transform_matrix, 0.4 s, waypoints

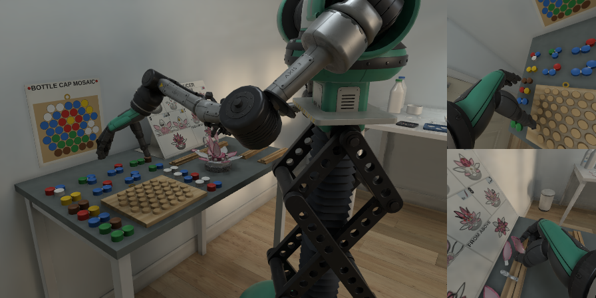R 310 -535 62, 47 -35 -81, -59 -81 0, 13, tips 15 27 124, 15 66 125, 6 43 71, -10 40 64, -21 40 58. L 549 14 166, 0 0 -100, -100 0 0, 96, tips 15 12 123, 21 -106 124, 4 -106 125, -13 -107 122, -28 -104 102. Base. Camera 279 882 476, 0 -95 -32, -100 0 1
right matrix: 0.653 -0.592 0.473 0.310 -0.476 -0.806 -0.352 -0.535 0.590 0.005 -0.807 0.062; gripper: 0.013; thumb: 0.015 0.027 0.124; index: 0.015 0.066 0.125; middle: 0.006 0.043 0.071; ring: -0.010 0.040 0.064; little: -0.021 0.040 0.058
left matrix: 0.000 -1.000 -0.003 0.549 -1.000 0.000 0.000 0.014 0.000 0.003 -1.000 0.166; gripper: 0.096; thumb: 0.015 0.012 0.123; index: 0.021 -0.106 0.124; middle: 0.004 -0.106 0.125; ring: -0.013 -0.107 0.122; little: -0.028 -0.104 0.102
base: 0.000 0.000 0.000

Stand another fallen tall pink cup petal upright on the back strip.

right matrix: 0.651 -0.600 0.464 0.310 -0.485 -0.800 -0.354 -0.536 0.584 0.005 -0.812 0.054; gripper: 0.009; thumb: 0.015 0.029 0.124; index: 0.016 0.063 0.126
left matrix: 0.001 -1.000 -0.001 0.549 -1.000 -0.001 0.001 0.014 -0.001 0.001 -1.000 0.166
